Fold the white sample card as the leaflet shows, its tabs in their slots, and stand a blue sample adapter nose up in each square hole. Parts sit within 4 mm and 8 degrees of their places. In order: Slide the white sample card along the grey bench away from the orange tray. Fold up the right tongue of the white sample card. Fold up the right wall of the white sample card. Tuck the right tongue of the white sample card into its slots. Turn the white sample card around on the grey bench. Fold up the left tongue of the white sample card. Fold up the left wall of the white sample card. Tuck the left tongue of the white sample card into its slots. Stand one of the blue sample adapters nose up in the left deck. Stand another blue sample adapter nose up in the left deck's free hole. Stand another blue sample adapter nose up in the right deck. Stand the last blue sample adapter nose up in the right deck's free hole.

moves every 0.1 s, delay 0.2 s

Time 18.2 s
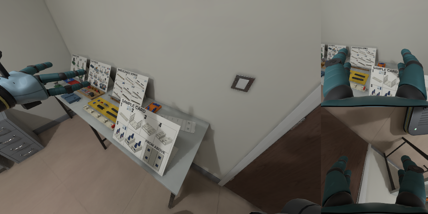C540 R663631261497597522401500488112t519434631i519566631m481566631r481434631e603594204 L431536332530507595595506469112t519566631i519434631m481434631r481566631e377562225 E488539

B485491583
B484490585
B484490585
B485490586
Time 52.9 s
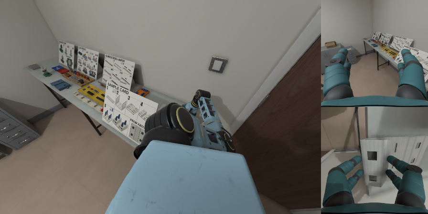C544 R551654386472595517419468548053t519465631i519535631m481535631r481465631e561603301 L399535214452507587588506548112t519566631i519434631m481434631r481566631e466562109 E420544

Rt500506500i500491499m500491499r500509499
R498501501497500496500t500506500i500491499m500491499r500509499
R495501503494500490500t500506500i500491499m500491499r500509499
R492501505492500485500t500506499i500491499m500491499r500509499
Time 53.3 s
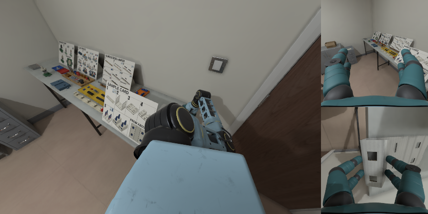C544 R551655386474595516418469549045t519469631i519530631m481530630r481470631e560603301 L399535214452507587588506548112t519566631i519434631m481434631r481566631e466562109 E420544

R491502505491500484500t500503499i500495499m500495499r500505499
R492502504491500485500t500501500i500498500m500499500r500502500
R494502504492500487500t500499500i500501500m500501500r500501500
Rt500498500i500502500m500502500r500499500
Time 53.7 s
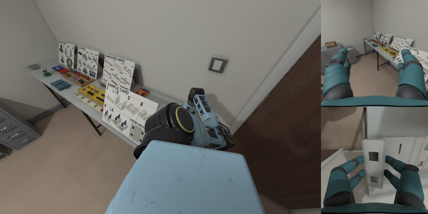C544 R549655387488599508415485551041t519471630i519528631m481529630r481471631e561601307 L399535214452507587588506548112t519566631i519434631m481434631r481566631e466562109 E420544

R498501502497500495500
Rt500499500i500501500m500501500r500499500
Rr500499500
Rt500499500m500501500
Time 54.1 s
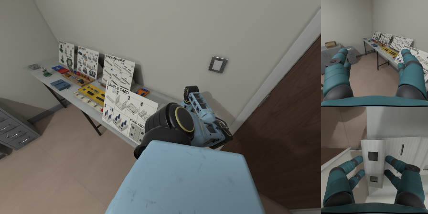C544 R549656388495600503414495551047t519468630i519531631m481532630r481469631e561599311 L399535214452507587588506548112t519566631i519434631m481434631r481566631e466562109 E420544

hold
hold
Ri500500501
Rt500501500i500498500m500498500r500502500
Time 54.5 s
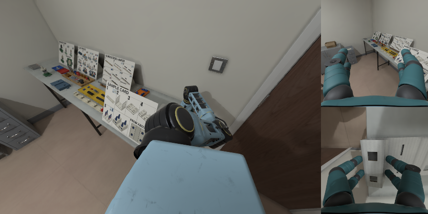C544 R549656388496600503414495551048t519467630i519532631m481533630r481468631e561599311 L399535214452507587588506548112t519566631i519434631m481434631r481566631e466562109 E420544

R500500499500500499500t500506500i500491499m500491499r500509499
R499501500499500497500t500511498i500483496m500483497r500516497
R498502500497500495500t500512498i500480495m500480496r500519496
R497502502496500494500t500507499i500487497m500488498r500513497e495500511
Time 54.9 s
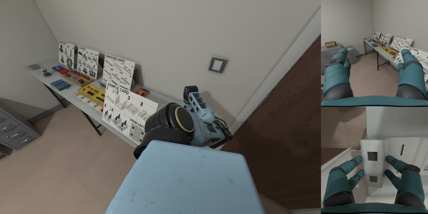C544 R549656388496600503414496551043t519470631i519529631m481530630r481471631e561599311 L399535214452507587588506548112t519566631i519434631m481434631r481566631e466562109 E420544

R497501502496500493500t500502500i500497500m500496500r500505499
R496501502496500494500t500498501i500504501m500503501r500499500
Rt500496501i500508502m500506501r500496501
Rt500495501i500507501m500506501r500495501
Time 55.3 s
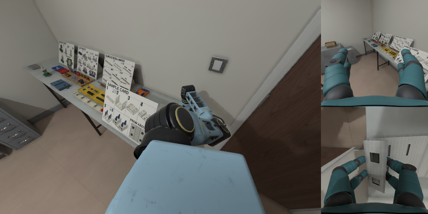C544 R548656388504600498414504551034t519474630i519524630m481525630r481475630e559599314 L399535214452507587588506548112t519566631i519434631m481434631r481566631e466562109 E420544

Ri500506500m500504500r500496500
Ri500504500m500503500r500497500
Rt500498500i500502500r500498500
Rm500501500
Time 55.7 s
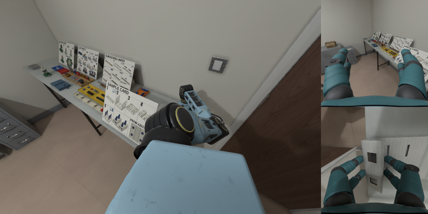C544 R547657389505600497414506551044t519469631i519530631m481530631r481470631e559599315 L399535214452507587588506548112t519566631i519434631m481434631r481566631e466562109 E420544

Ri500501500m500501500r500499500
Ri500499500m500499500r500501500
Rt500503499i500495499m500495499r500505499
Rt500505499i500492499m500492499r500508499
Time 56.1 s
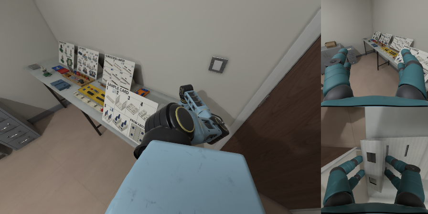C544 R547657389505600497414506551047t519468631i519531631m481532631r481469631e559599315 L399535214452507587588506548112t519566631i519434631m481434631r481566631e466562109 E420544

R502499499502499503500t500504499i500494499m500494499r500506499
R505498497505498508500t500498500i500502500m500501500r500499500
R508495495506498510500t500492501i500510501m500509501r500491501
R510491493505498509500t500490501i500512501m500511501r500488501
